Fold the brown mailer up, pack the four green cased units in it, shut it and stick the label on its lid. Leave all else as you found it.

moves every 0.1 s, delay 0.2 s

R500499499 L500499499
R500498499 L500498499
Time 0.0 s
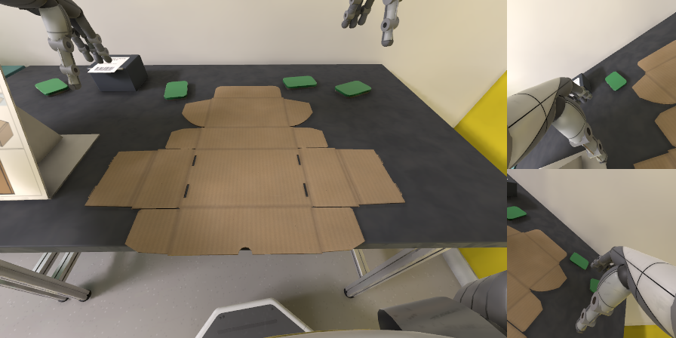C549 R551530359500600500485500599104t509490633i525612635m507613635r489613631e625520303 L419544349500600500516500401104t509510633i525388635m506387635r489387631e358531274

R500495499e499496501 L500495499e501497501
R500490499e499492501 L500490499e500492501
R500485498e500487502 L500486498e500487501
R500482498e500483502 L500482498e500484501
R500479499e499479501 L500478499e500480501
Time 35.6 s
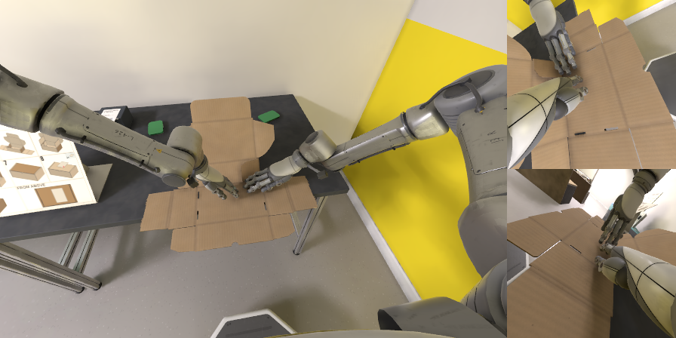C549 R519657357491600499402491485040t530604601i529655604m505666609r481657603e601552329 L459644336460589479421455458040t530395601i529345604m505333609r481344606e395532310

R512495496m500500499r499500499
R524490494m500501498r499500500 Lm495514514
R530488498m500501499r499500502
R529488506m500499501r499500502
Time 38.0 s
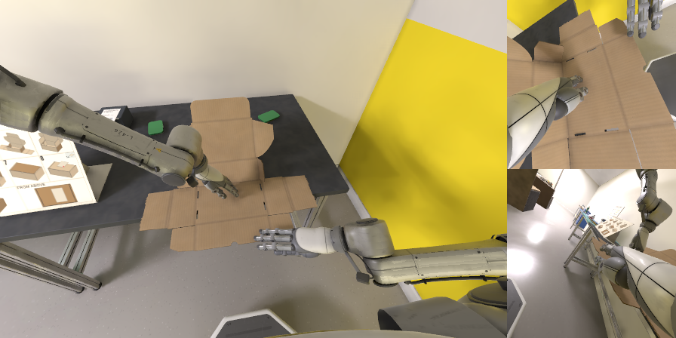C548 R525658298467594506407466515040t530604601i529655604m505666610r481654609e642586274 L459643337460589479421455457040t530395601i529345604m504335611r481344606e394532311

R498501498
R490506486500502502500 Lm497513512
R481512474500503504500 Lm497512512
R480519474501503504500 Lm497512511
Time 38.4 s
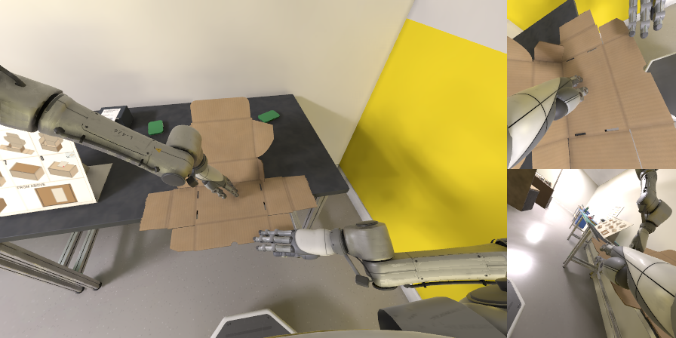C549 R525658298466594506407466515040t530604601i529655604m505666610r481654609e642586273 L459643337461590480421456457040t530395601i529345604m505335611r481344606e394532311

R484525483501502504500
R489529493501501504500 Lm497512511
R491529500501500503500
R493522508
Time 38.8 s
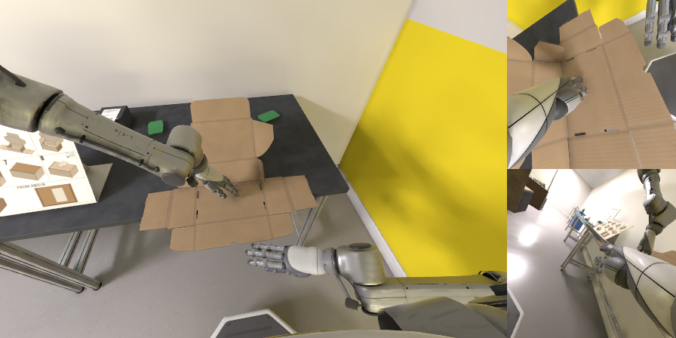C548 R518666289461592507410461518040t530604601i529655604m505666610r481654609e638602262 L459643337460589479421455457040t530395601i529345604m504335610r481344606e394532311

R495512515500500501500
R496503519
R496496519
R498487513500500499500
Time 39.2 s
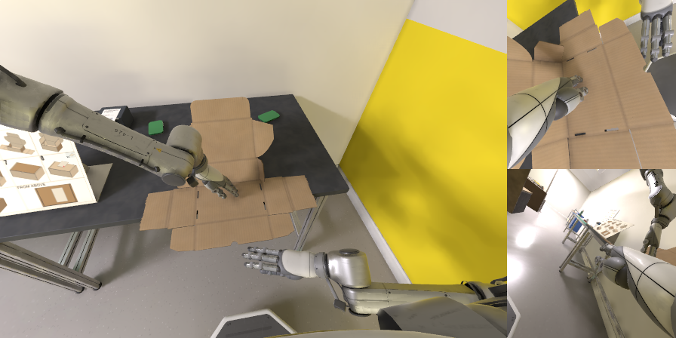C548 R515675292458591508411458518040t530604601i529655604m505666610r481654609e634610260 L459643337460589479421455457040t530395601i529345604m504335610r481344606e394532311

R500480506500500498500 Lm497511511
R500474503500500497500r499503496
R500471502499500496500 Lm498511511
R500471503499500495500r498504494
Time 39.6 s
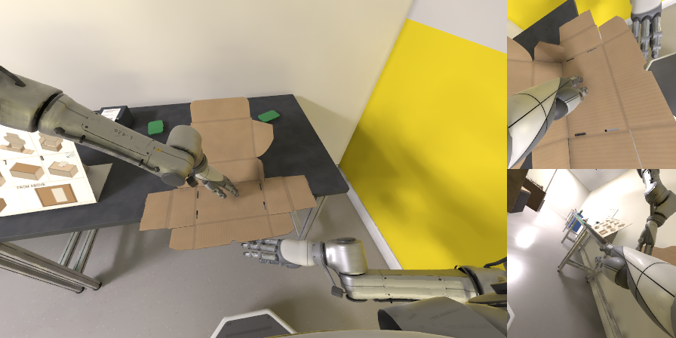C549 R514671298459591508411458518040t530604601i529655604m505666610r482653610e634606267 L459643337461590480421456457040t530395601i529345604m504335611r481344606e394532311

R500471507499500495500r498505493
R499472512499500495500r498506492 Lm498511511
R498473514499500495500r498506491
R498475517499500494500r498506491
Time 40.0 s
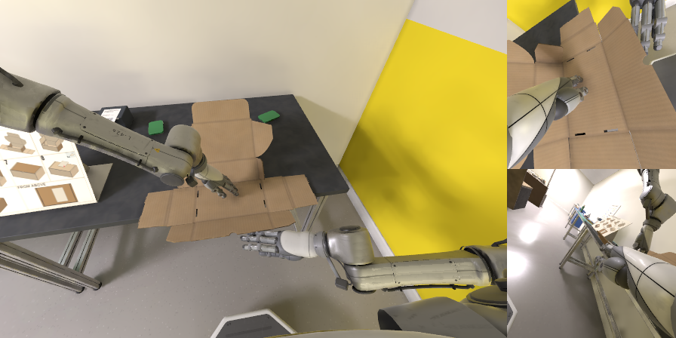C548 R515660300466594507408465519040t530604601i529655604m505666610r482652611e636597276 L459643337461590480421457457040t530395601i529345604m504335610r481344606e394532311

R499478520498500493500r498506491
R498481523498499493500r497507489 Lm498510510
R497484525499500493500r495508487 L496508497
R497488526499501493500r493509486e486471532
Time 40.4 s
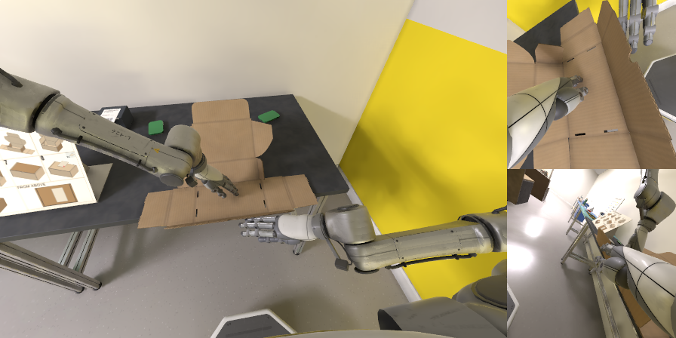C548 R515650307475597505405475519040t530604601i529655604m505666610r484653610e634582294 L459643337461590480421457457040t530395601i529345604m504335611r481344606e394532310

R496492527498501493500r493508486e484473531
R496497527498501493500r492508486e484477528 Lm501510510
R497501524499501493500r493504493 Lm503510510
R497507522499501494500r493501498
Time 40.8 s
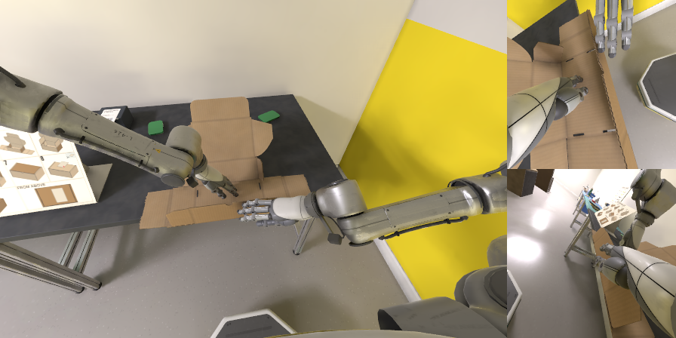C549 R515646316484599503403484519040t530604601i529655604m505666610r483659600e629573303 L459644337460590479422455457040t530395601i529345604m502335610r481344606e394532310

R497510519499501496500r494499503 Lm504510510
R498507512r495498504
R499503505r495494507 Lm504510510
Rr493496505 Lm502510510
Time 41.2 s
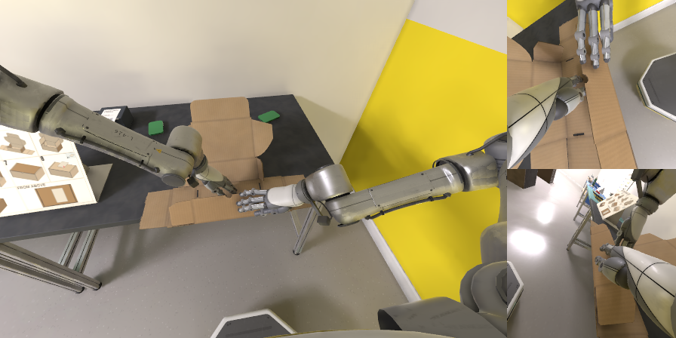C549 R514649325492600501402492519040t530604601i529655604m505666610r480664593e623569311 L459644337460589479422455456040t530395601i529345604m503334610r481344606e395532310

Rr493496505
Rr492496506
R500501499r492495507
R501496491499502500500r492495508
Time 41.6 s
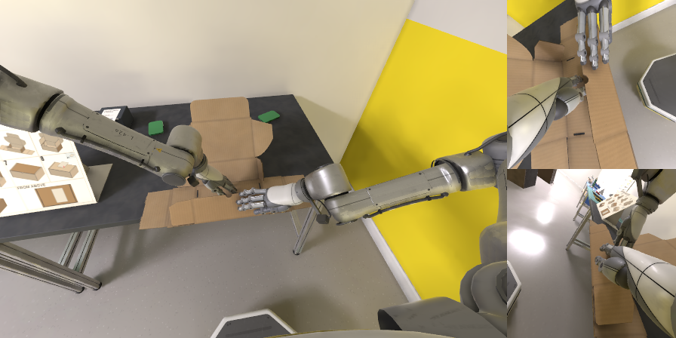C549 R514649326491600503402490518040t530604601i529655604m505666610r482662596e624569311 L459643337460589479423455455040t530395601i529345604m505334610r481344606e395532310

R502491481499502502500r492494508
R503492474499501504500r495494508
R503497470500501507500r497496505
R503504468501501508500r498496505
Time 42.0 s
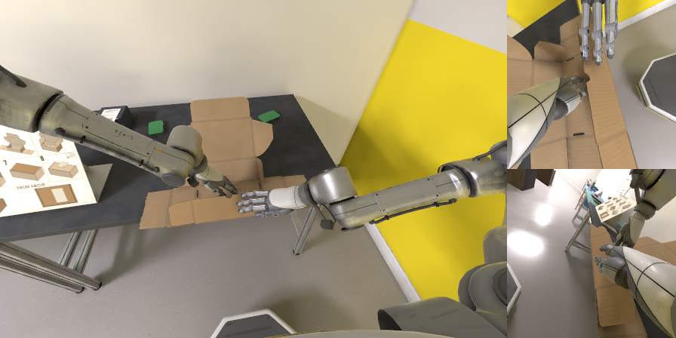C549 R514646321488599503403487519040t530604601i529655604m505666610r476659601e626570308 L459643337460589479422455456040t530395601i529345604m504334610r481344606e395532310

R502510468501501508500r499496504 Lm504510510
R501516469501500509500r499497503
R501520471502500509500r501499501
R501521477501500507500r506502498 Lm505510510
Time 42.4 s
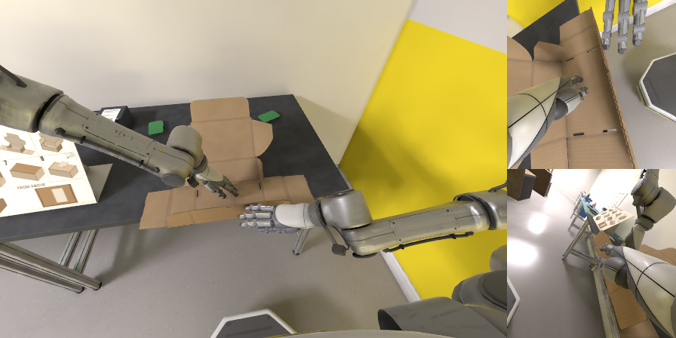C549 R515649307475597505405474519040t530604601i529655604m505666610r474653608e634583291 L459643337460589479422455456040t530395601i529345604m503334610r481344606e395532310

R500519483501500505500r507503497
R499512491
Lm505511511
Lm506511511
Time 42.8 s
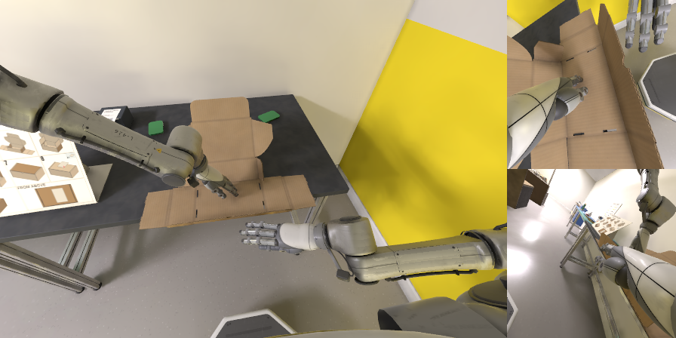C549 R515656300467594506408467518040t530604601i529655604m505666610r480656606e636592281 L459643337460589479422455456040t530395601i529345604m504334610r481344606e395532311

hold
R502499500500499499500
R517500508500495496500
R533500517500490493500
R541500523499488491500
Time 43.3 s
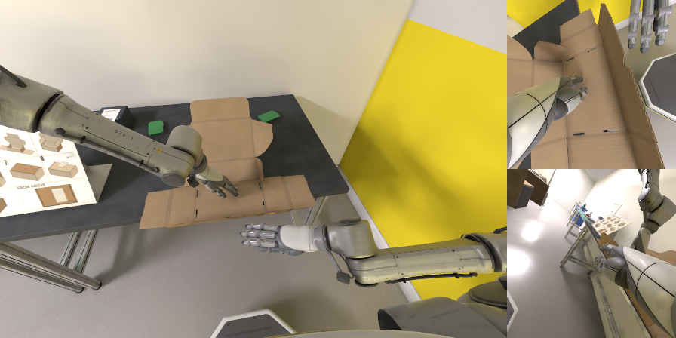C549 R515657300468594506407467518040t530604601i529655604m505666610r481656605e637593280 L459644337460589479423455456040t530395601i529345604m504334610r481344606e395532310

R543500524499487490500
R543499524499487490500
R541499523499488490500
R537499523499490491500 Lm505511511
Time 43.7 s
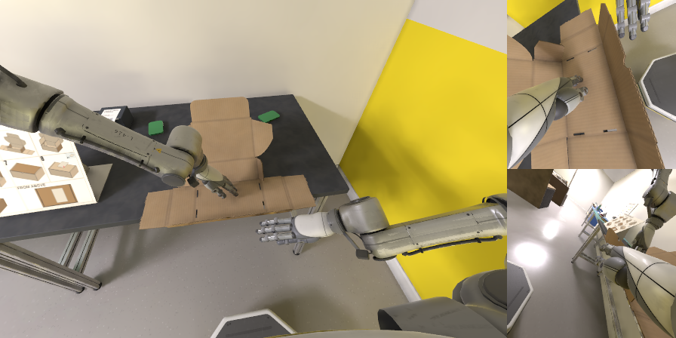C549 R531657308477597502403477502040t530604601i529655604m505666610r481656605e638567293 L459643337460589479423455455040t530395601i529345604m504334610r481344606e394532310

R530499524499491492500e477459528
R517498524499494494500e477474525
R505496524
R495493523
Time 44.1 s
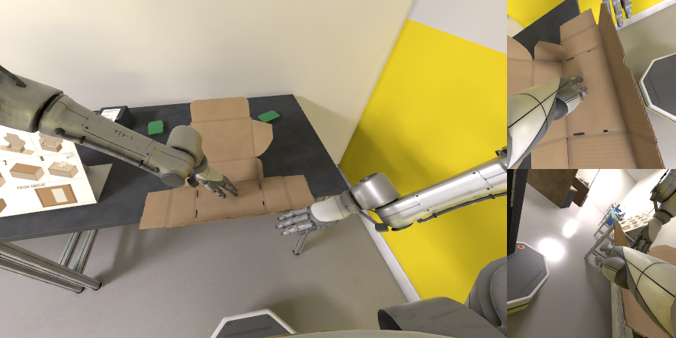C549 R547657318488599500402488487040t530604601i529655604m505666610r481656605e630545304 L459643337460589479423455455040t530395601i529345604m505334610r481344606e395532310

R491492521
R488491519r499500500
R486492519
R485493519r497501499 Lm506510511
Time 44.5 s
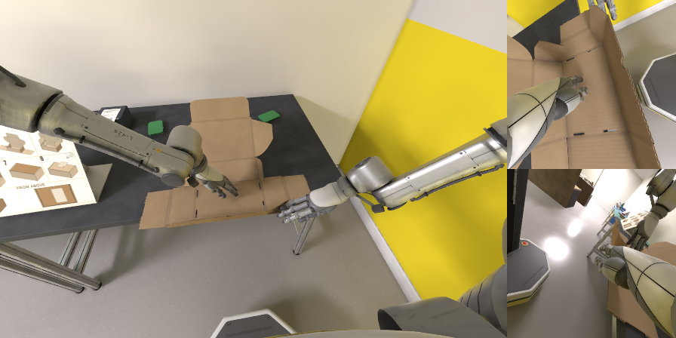C549 R546654329491600498402490485040t530604601i529655604m505666610r483656606e622539312 L459643337460589479423455455040t530395601i529345604m505334610r481344606e394532310

R485494519r496501499
R484496518
R483497517r500501500 Lm505510510
R480502513m497502498 Lm505509509
